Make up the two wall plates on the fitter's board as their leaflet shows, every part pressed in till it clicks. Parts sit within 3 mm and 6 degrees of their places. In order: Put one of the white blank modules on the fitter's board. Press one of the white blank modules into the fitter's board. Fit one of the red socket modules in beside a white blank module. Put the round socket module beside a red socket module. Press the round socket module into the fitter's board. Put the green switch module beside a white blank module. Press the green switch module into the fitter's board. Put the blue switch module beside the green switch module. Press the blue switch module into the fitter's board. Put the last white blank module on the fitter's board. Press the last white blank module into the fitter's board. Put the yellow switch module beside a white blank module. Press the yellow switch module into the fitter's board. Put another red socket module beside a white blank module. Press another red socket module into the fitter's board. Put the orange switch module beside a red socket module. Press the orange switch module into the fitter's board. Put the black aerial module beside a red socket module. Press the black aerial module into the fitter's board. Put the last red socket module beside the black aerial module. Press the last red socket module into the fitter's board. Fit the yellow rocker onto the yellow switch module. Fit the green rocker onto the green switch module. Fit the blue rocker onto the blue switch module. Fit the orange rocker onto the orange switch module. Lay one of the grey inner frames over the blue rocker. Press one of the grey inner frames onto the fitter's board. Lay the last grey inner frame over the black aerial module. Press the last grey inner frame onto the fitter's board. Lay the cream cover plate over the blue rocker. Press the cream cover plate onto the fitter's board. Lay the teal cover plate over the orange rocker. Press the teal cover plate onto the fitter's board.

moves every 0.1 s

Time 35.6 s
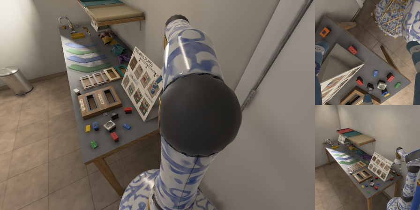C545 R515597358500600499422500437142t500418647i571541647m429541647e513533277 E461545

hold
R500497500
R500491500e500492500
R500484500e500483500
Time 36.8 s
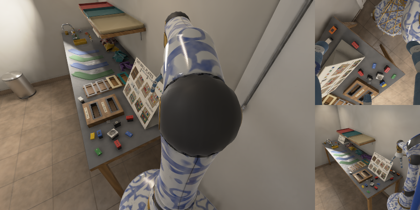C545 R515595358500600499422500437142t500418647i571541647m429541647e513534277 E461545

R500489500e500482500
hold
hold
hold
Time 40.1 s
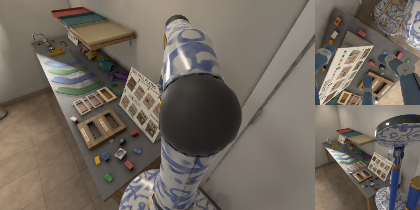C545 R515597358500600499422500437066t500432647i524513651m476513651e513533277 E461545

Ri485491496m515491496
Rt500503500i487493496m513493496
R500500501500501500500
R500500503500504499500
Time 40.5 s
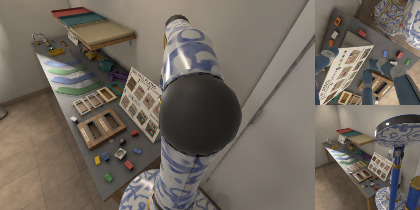C545 R515597358500600499421500439041t500436647i510505647m490505647e513533277 E461545

R500500507500508498500
R501500511500512497500
R502499514499516496500
R503498517499517496500
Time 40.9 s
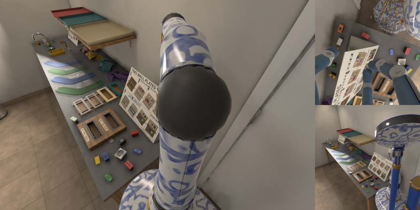C545 R516597363505600498411504455040t500436647i509505647m491505646e512533282 E461545

R504497519499518497500
R505499520499518497500
R506502519499518497500
R505505518500518497500
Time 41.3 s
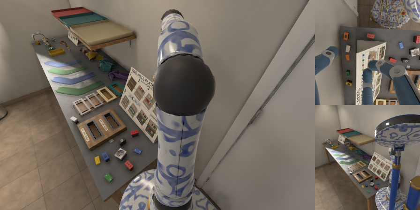C545 R518597372509599494402508482039t500436647i509505646m491505646e511535293 E461545

R504509517502518497500
R505514516503517498500
R506517517503517499500
R509519519503518501500
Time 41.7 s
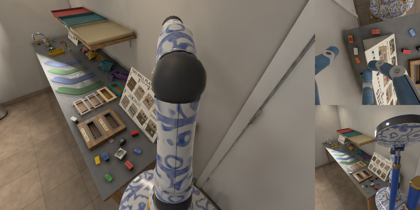C545 R521603379510599495401510509039t500436647i509505646m491505646e510537300 E461545

R512521520502518503500
R516524521502517505500
R517526521502516507500
R518531519502516508500
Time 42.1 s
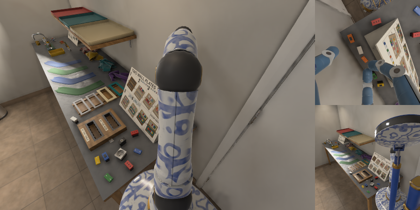C545 R527615388500600495406502535039t500436647i509505646m491505646e511541311 E461545

R518536516504515509500
R516541512506514510500
R514545509508514510500
R511548507509513508500
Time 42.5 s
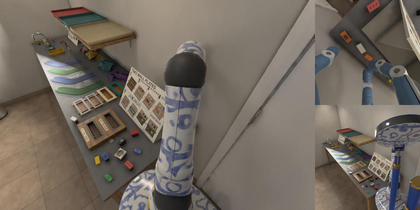C545 R533633394486599505417485554039t500436647i509505646m491505646e516545317 E461545

R508551505510513507500
R504552505510514504500
R500551505509515501500
R496545509505516498500
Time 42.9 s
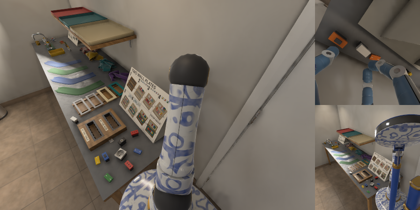C545 R535656397484597520432475568039t500436647i509505646m492505646e520547321 E461545

R494537513501516494500
R492526517498514491500
R491516519495513489500
R491508519494511488500
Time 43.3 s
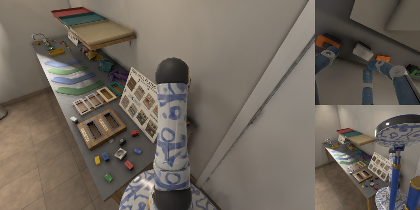C545 R532666404501599517445487582039t500436647i509505646m492505646e511554331 E461545

R492504518493510489500
R493501515494508491500
R495500511496505493500
R498500505498502495500
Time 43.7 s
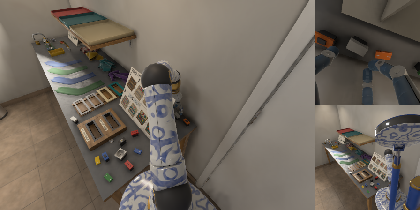C545 R530667410515599508453500588039t500436647i509505646m492505646e500562338 E461545

hold
hold
hold
R499509498t500499500
R500518495501500500500
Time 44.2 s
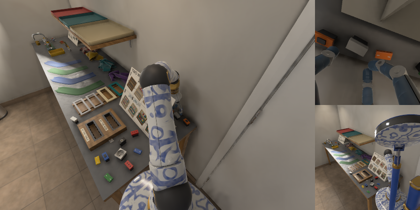C545 R530669409516598508453501588039t500436647i509505646m492505646e499564339 E461545

R500521496
R500518498t500499500
R501514499
R502509498
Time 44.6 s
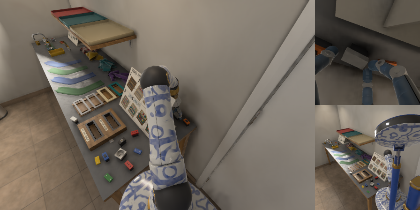C545 R531677408516598508453500588040t500435647i509505646m492505646e499566341 E461545

R501504498
hold
hold
hold
Rt500512501
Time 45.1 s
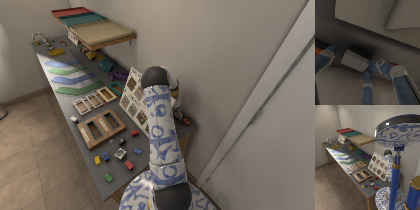C545 R531678408516598509453500588040t500435647i509505646m492505646e499566341 E461545

hold
Rt500512500
Rt500512500
Rt500512499
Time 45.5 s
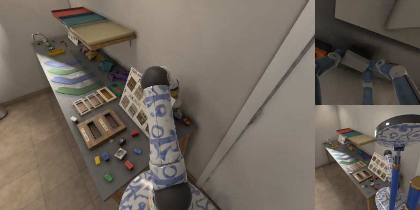C545 R531678408516598509453500588032t500448648i508506646m492506646e499566341 E461545

Rt500512499
Rt500513498i500497500m500497500
Rt500513498i501494500m499494500
Rt500513498i500493499m500493499
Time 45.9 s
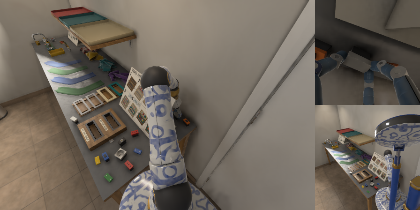C545 R531678408516598509453500588031t500452647i509508647m491508647e499566341 E461545

Rt500513498i498492498m502492498
Ri497492497m503492497
hold
R500499500
R500494500
R500488500
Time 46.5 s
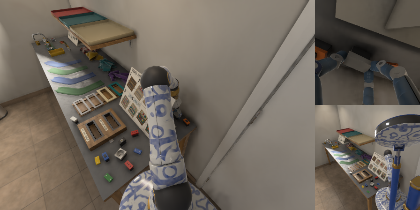C545 R531677407516598509453500588030t500452647i508508647m492508647e499566340 E461545

R500486500
R500489500
R501494500
R501497500
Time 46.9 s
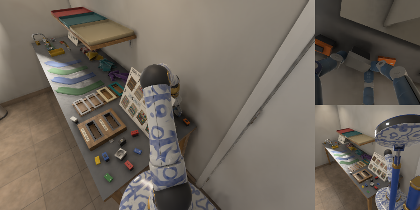C545 R531672407516598509453500588030t500452647i508508647m492508647e499564339 E461545

hold
hold
R501499496503501503500
R503499492506502506500
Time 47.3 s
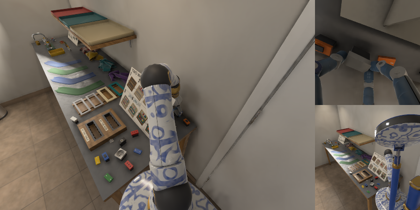C545 R531672407514598510454497589030t500452647i508508647m492508647e500562338 E461545

R504499488510502509500
R505498485512503512500
R506496483513503513500
R506496482513503513500
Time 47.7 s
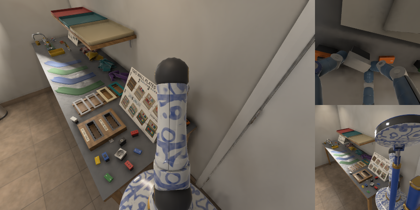C545 R532671401499596527460475588030t500452647i508508647m492508647e513553330 E461545

R505496481513504513500
R505494479512504514500e553489470
R505492477512504514500e556493465
R504490474512505514500e555496460
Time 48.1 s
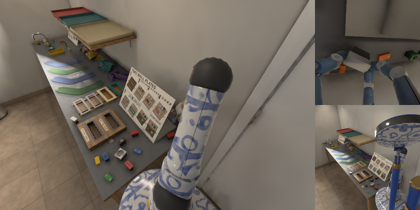C545 R534669393484588544472453584030t500452647i508508647m492508647e535548317 E461545

R502484468510506515500e542494455
R499479463508507514500e519489455
R493475459503509511500
R488473459498510507500
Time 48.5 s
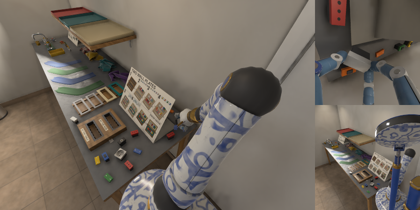C545 R533660377475579556492441580030t500452647i508508647m492508647e541542298 E461545

R484474465492511503500
R482478470487511499500
R482484477486511496500
R484488482486512495500
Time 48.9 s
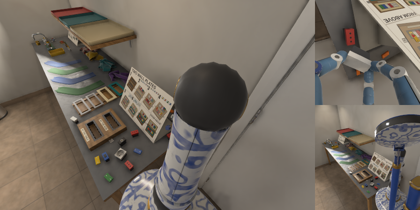C545 R527650363486587547506453588030t500452647i508508647m492508647e517534285 E461545

R484492485487512494500
R483495488487512493500
R481498490488513492500
R479501491490513491500
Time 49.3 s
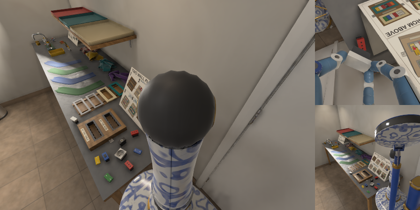C545 R519648357502595531519469593030t500452647i508508647m492508647e506533279 E461545

R480503494493511493500e490501504
R482504497495510495500
R481505497495509497500
R481504497496507497500
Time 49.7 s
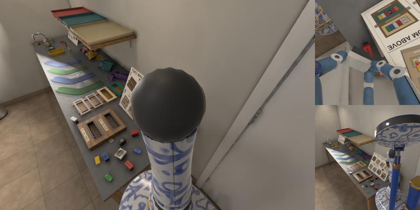C545 R511650355515597521531475592030t500452647i508508647m492508647e506534282 E461545

R480502503499507498500e555504527
R479502509500507499500
R476504507499507499500
R475505506499507499500
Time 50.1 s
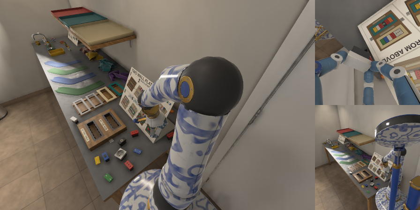C545 R502652356520596517539476589030t500452647i508508647m492508647e522536295 E461545

R470505509498508499500
R460507515498509500500
R453510520498510501500e495525554
R453510522497509502500e489528552
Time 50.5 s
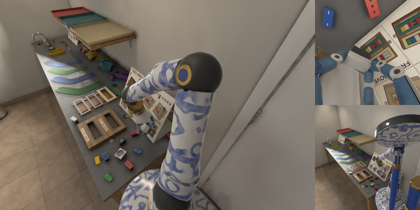C545 R486655362523597511551479584030t500452647i508508647m492508647e522544316 E461545

R453509524497508503500e483528545
R453509524498508503500e479528540
R454509525498508503500e476529536
R454509526497508504500e474531532
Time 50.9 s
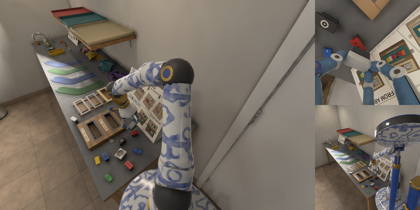C545 R465659373521598503562484577030t500452647i508508647m492508647e512557334 E461545

R454510526497508504500e471533528
R455510525497508503500e468535524
R455509525497508503500e466536521
R456508525497507503500e464537516
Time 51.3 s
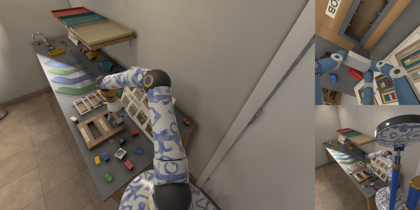C545 R445664384518598494572491569030t500452647i508508647m492508647e498574346 E461545

R463507521498506503500e467533511
R472505516499505502500
R483502510500503502500
R493500505
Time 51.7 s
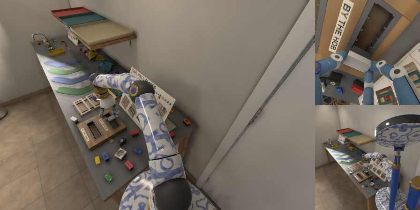C545 R432667390515598490577495564030t500452647i508508647m492508647e486586349 E461545

R499499502
hold
hold
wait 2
R500499500
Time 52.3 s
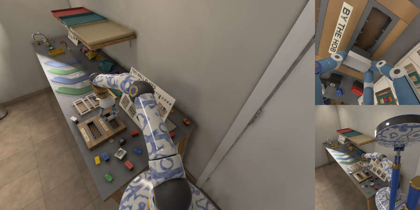C545 R432667391514599490577495564030t500452647i508508647m492508647e486586349 E461545

hold
hold
R500501501499499499500
R500503501498498498500
R499506501
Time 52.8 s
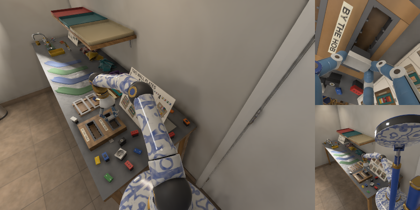C545 R432667391516598489576495565030t500452647i508508647m492508647e484587349 E461545

R499507501
R500508500
R500509499
R500510499
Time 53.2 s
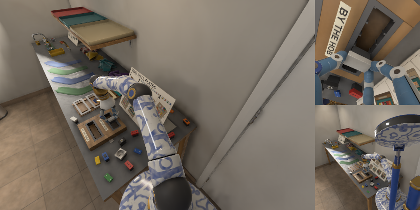C545 R432671391516598489576495565030t500452647i508508647m492507647e483589349 E461545

R500510500
R500507500
hold
R500502500
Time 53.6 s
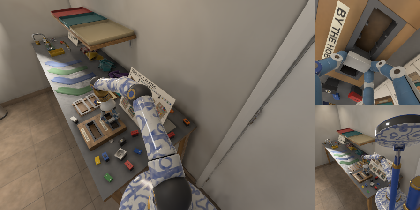C545 R432673391516598489576495565030t500452647i508507647m492507647e483590350 E461545

R500502500500500499500
hold
hold
Rt500490500i501497500m499498500
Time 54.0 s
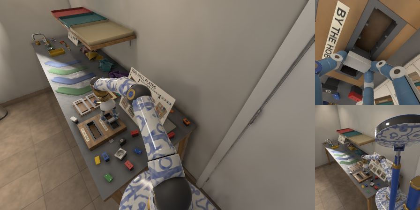C545 R432673391517598489576495565030t500452647i508507647m492507647e483590350 E461545

hold
Rt500490500
Rt500490499m500499500
Rt500492499
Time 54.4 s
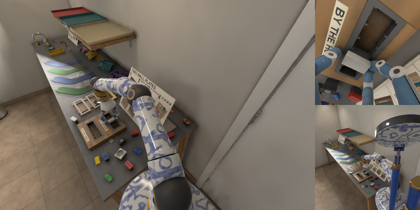C545 R432674391517598489576494565038t500439647i508506647m492506647e483591350 E461545

hold
Rt500497500m500498499
hold
hold
R501487501
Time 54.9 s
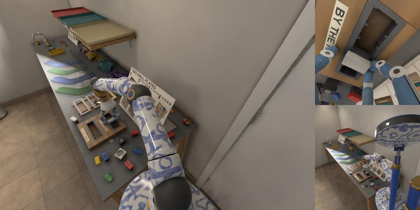C545 R432673391517598489576494565041t500434646i508506647m492506647e483591350 E461545

R502476502500500501500
R500481499502500503500
R496495495504501505500
R493501493505501507500e516487500
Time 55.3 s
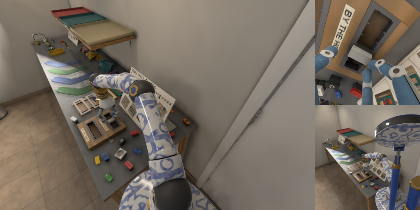C545 R431667390511599493577496564041t500434646i509505647m491505646e486584348 E461545

R492501492505501508500
R493502493504501508500
R494502494504501507500
R497505496503500504500
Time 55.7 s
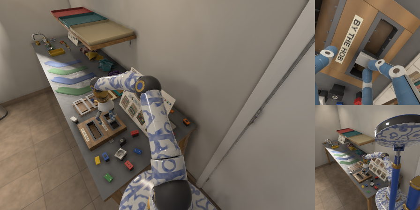C545 R427669388501600499577500563041t500434646i509505647m491505646e492579348 E461545

R498506498501500502500
R499507499
R500507500
R500509499
